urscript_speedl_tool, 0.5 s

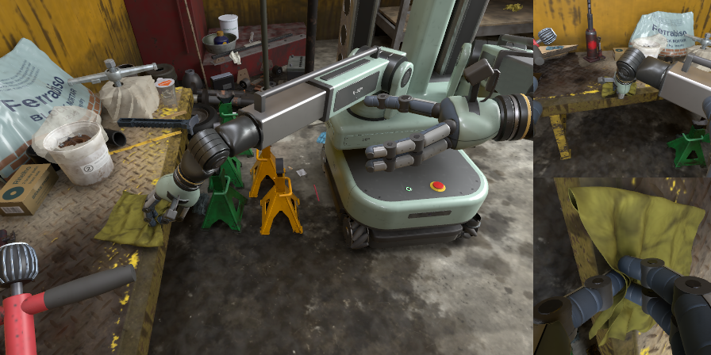R -272 552 469, -61 79 0, -79 -61 -1, 0, tips 0 -6 147, 12 5 147, -12 6 148. L 147 265 388, -96 18 20, 20 0 98, 126, tips 0 75 145, 12 -74 147, -12 -74 147. Camera 1024, -3 68 73, 100 4 0

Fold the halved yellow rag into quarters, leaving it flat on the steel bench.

speedl(in_tool([0.001, 0.028, -0.036, 0.00, 0.00, 0.00]), a=5) # right
rq_move(255) # right
set_thumb([0.000, 0.000, 0.000]) # right
set_index([0.000, 0.000, 0.000]) # right
set_middle([0.000, 0.000, 0.000]) # right
speedl(in_tool([0.000, 0.000, 0.000, 0.00, 0.00, 0.00]), a=5) # left
rq_move(0) # left
set_thumb([0.000, 0.000, 0.000]) # left
set_index([0.000, 0.000, 0.000]) # left
set_middle([0.000, 0.000, 0.000]) # left
